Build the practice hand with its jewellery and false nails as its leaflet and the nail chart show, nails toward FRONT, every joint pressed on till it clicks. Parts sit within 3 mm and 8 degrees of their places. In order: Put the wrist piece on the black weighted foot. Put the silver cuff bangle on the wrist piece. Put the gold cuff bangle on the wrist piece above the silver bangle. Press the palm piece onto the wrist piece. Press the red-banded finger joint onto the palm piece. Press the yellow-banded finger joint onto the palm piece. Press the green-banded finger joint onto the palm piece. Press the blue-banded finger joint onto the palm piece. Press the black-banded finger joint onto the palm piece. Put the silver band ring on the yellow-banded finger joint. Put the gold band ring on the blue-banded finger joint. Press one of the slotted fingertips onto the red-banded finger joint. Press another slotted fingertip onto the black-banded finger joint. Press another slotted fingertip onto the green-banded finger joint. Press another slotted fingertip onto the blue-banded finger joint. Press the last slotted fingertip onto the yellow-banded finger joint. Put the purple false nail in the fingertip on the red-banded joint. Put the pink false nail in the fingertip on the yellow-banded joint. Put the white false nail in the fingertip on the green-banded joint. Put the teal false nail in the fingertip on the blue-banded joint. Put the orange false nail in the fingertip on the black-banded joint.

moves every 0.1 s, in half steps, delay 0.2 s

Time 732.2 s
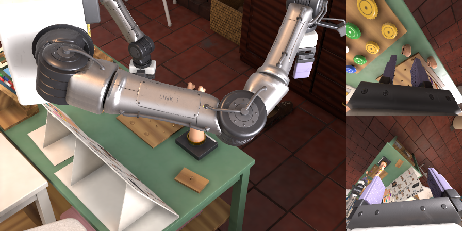C544 R569693505500600500514500401094e528680442 L464818629499600500599501487034e423706656

L502518502
L505534506500502498500
L504540504
L502536500
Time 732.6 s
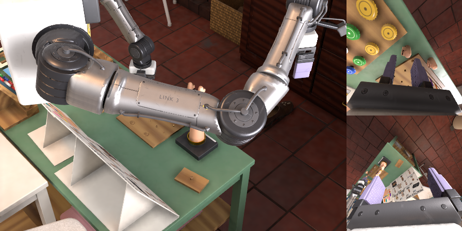C544 R569693505500600500514500401094e528680442 L464821630499600500599501488034e424708654

L500520500
L500506502
L500500502
L500500500502500500466
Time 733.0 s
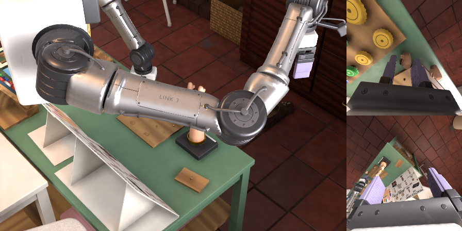C544 R569693505500600500514500401094e528680442 L464827630500600500599500487034e425712652

hold
hold
hold
hold
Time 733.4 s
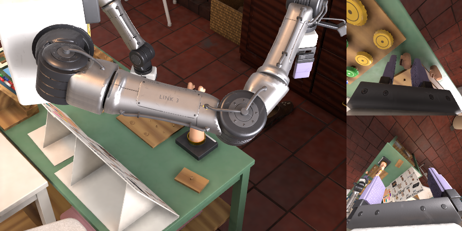C544 R569693505500600500514500401094e528680442 L464827630500600501599500487034e425712652

hold
hold
hold
hold
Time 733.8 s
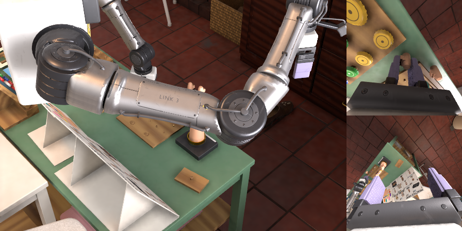C544 R569693505500600500514500401094e528680442 L464827630500600501599500487020e425712652

hold
L500486500
L504472498500502500500
L511456489500514500500
L521446472498528500500
L532436455498546500500
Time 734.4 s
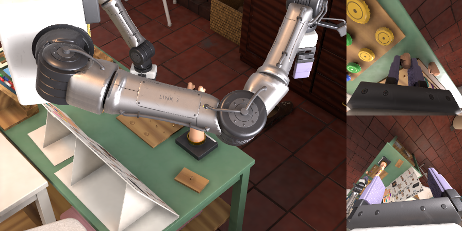C544 R569693505500600500514500401094e528680442 L465821629500600501598500483020e424709654

L541428444500558500500
L546424437500564500500
L546424435500566500500
L546426435500566500500
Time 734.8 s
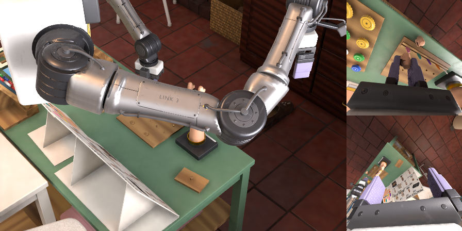C544 R569693505500600500514500401094e528680442 L473806618500600500584500446020e428703657

L544426435500564500500
L546424433498566502500
L546422435500566502500
L546424433500566500500
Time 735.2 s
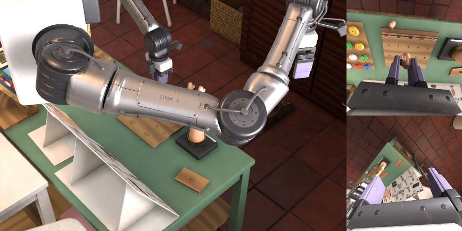C544 R569693505500600500514500401094e528680442 L483790605500600500549500413020e436701657

L544424433500566500500e561492488
L544424435498564500500
L546424437498564500500
L546426437500566500500
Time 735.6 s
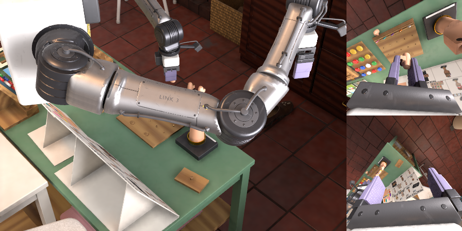C544 R569693505500600500514500401094e528680442 L492773591501600500503500400020e448700654

L546428435500566500500
L546436435500564500500
L544452437500564500500
L540484442500558500500
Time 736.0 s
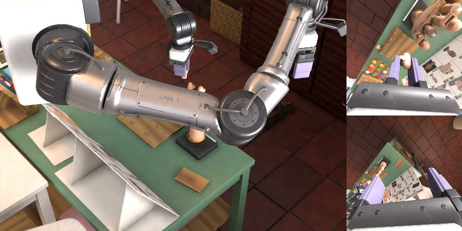C544 R569693505500600500514500401094e528680442 L502758578500600500456500410020e464698648

L535512450500550500500
L521530468498530500500
L509532487498512500500
L500522498
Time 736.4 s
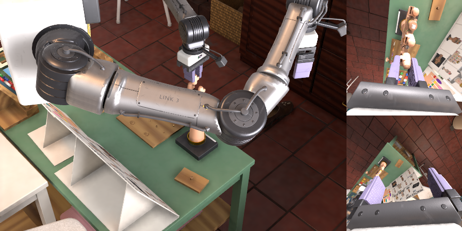C544 R570693505500600500514500401094e528680442 L510759568500600499428500431020e475699640

hold
hold
L500500502
hold
hold
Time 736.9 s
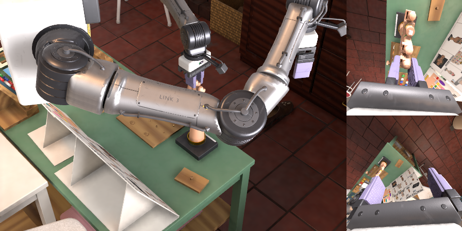C544 R569693505500600500514500401094e528680442 L510762568500600499427499432020e474700639

L500504500502500500500
L498508500
L498510500
L500508500
L502508500
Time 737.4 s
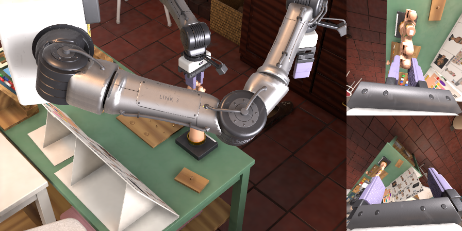C544 R569693505500600500514500401094e528680442 L510763568500600500427500432020e474701639

L502508500
L500506500
hold
hold
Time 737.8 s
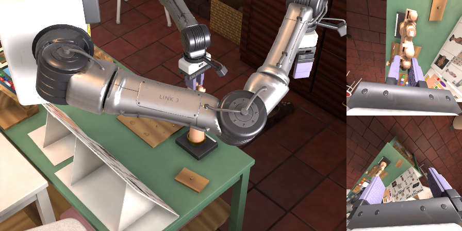C544 R569693505500600500514500401094e528680442 L510764568500600500427500432020e474702639

L500506500
L498510500
L498512500
L498514500
L496516500
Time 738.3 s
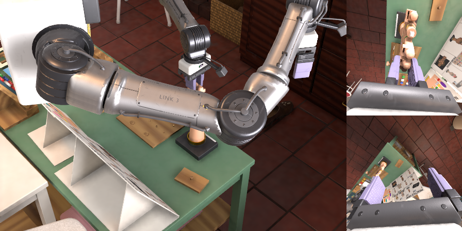C544 R569693505500600500514500401094e528680442 L510765568500600500427500432020e474702639

L496520500
hold
L496514500
L496512500
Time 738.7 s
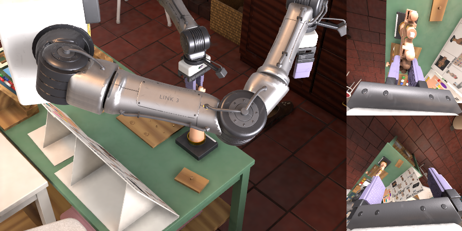C544 R570693505500600500514500401094e528680442 L510766568500600499427500432020e474702639

L498508500
L498506500
hold
L498504500
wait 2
L500500500
hold
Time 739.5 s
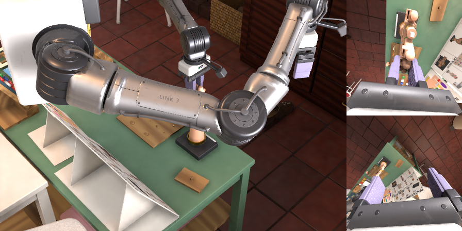C544 R569693505500600500514500401094e528680442 L510766568500600500427500432020e474702639

hold
hold
L500500500500500500515
L500500500500500500513
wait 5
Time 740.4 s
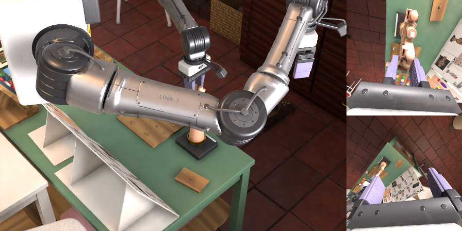C544 R569693505500600500514500401094e528680442 L510766568500600500427500432035e474702639

hold
hold
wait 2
L498482500
L498464502500498500500
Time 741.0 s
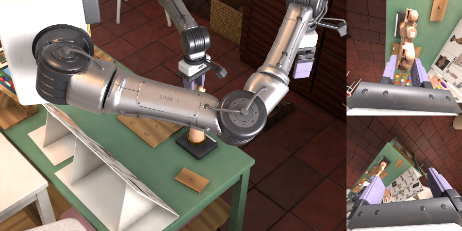C544 R569693505500600500514500401094e528680442 L510766568500600500427500432033e474702639

L497460510500490500500
L492470519502478502500
L485484530502464504500
L480494542502450504500
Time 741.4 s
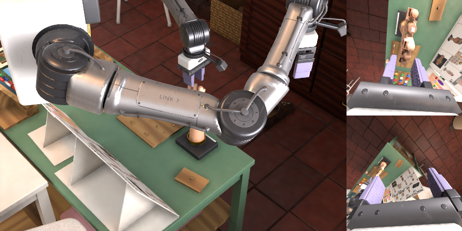C544 R569693505500600500514500401094e528680442 L509759570500600500432500426033e473699641

L477506551505440506500
L475518553505438508500
L477536551503438506500
L477550551501438506500
